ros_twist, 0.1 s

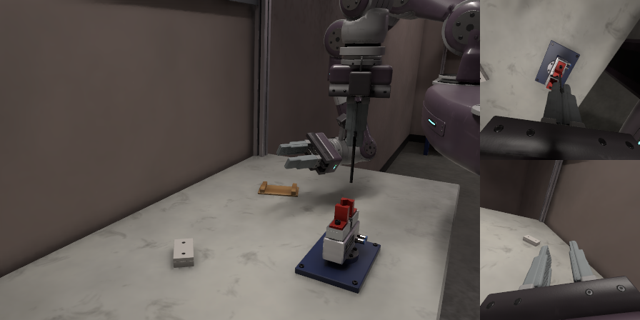R 413 -115 136, 68 73 4, 61 -60 51, 32. L 263 37 225, -1 1 -100, -100 -5 1, 4. Base. Camera 238 702 378, 32 -90 -29, -94 -33 0

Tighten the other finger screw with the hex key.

right_twist: {linear: {x: 0.000, y: 0.000, z: 0.000}, angular: {x: 0.00, y: 0.00, z: 0.00}}
right_gripper: {position: 0.032}
left_twist: {linear: {x: 0.003, y: -0.014, z: -0.033}, angular: {x: -0.04, y: -0.08, z: 1.67}}
left_gripper: {position: 0.000}
cmd_vel: {linear: {x: 0.000, y: 0.000}, angular: {z: 0.00}}
